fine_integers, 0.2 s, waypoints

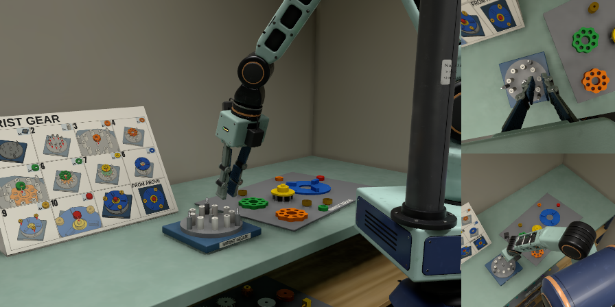R 331 371 103, 25 18 -95, 57 -82 0, 20. Base. Camera -691 492 386, 97 -12 -19, -12 -99 0
33102,37116,10275,-28737,-9074,-4563,1989,0,0,0

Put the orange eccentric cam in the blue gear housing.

34002,36651,10275,-28713,-9056,-4471,3587,-82,0,0
